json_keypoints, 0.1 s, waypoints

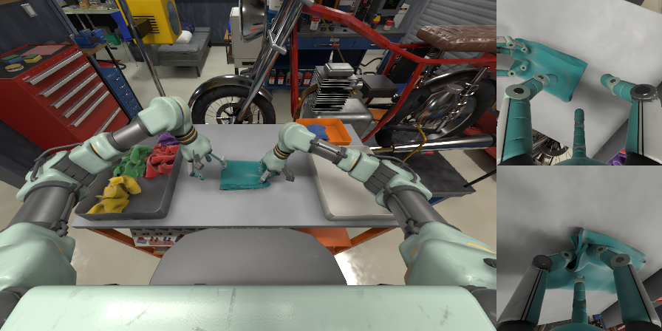R 495 -68 907, -1 31 -95, -1 95 31, 20, tips 0 -13 148, 18 11 149, -17 11 149. L 463 135 1009, 1 -26 -97, -77 62 -17, 75, tips 0 45 147, 39 -23 147, -39 -22 147. Base. Head 0 52. Camera 102 1 1487, 61 0 -79, 0 -100 0
{"right": {"points": [496.0, -105.3, 1021.0, 495.3, -86.7, 900.8, 494.9, -48.5, 913.4], "thumb": [0.0, -13.0, 147.9], "index": [18.1, 11.5, 148.6], "middle": [-16.9, 10.5, 148.7]}, "left": {"points": [462.4, 166.4, 1125.4, 426.7, 164.5, 1001.5, 499.5, 106.3, 1017.5], "thumb": [0.0, 45.2, 146.9], "index": [39.1, -23.0, 147.0], "middle": [-39.3, -22.5, 146.6]}, "base": [0.0, 0.0, 0.000], "head": [0.000, 0.907]}

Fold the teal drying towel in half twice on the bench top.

{"right": {"points": [495.9, -106.5, 1019.0, 494.9, -79.5, 901.4, 494.6, -55.6, 909.6], "thumb": [0.0, -6.4, 145.0], "index": [11.4, 6.6, 144.2], "middle": [-9.9, 6.2, 144.3]}, "left": {"points": [462.2, 165.4, 1125.5, 426.4, 163.8, 1001.5, 500.4, 105.9, 1017.5], "thumb": [0.0, 45.0, 146.6], "index": [39.2, -23.4, 146.7], "middle": [-39.0, -22.2, 146.5]}, "head": [-0.001, 0.907]}
